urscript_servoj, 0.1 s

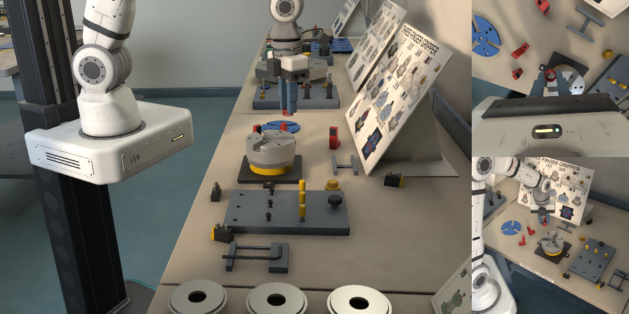R joints -24 18 119 0 42 -33, 459 181 133, 0 1 -100, 84 -54 0, 24. Torso joints 524. Base. Camera 981 -771 468, -53 75 -39, 83 56 -5
servoj([-0.4245, 0.3133, 2.0849, 0.0055, 0.7376, -0.5760])
rq_move(200)
set_torso([0.524])
set_base([0.000, 0.000, 0.0000])

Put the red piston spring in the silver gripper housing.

servoj([-0.3157, 0.2779, 2.1479, -0.0035, 0.7134, -0.6783])
rq_move(209)
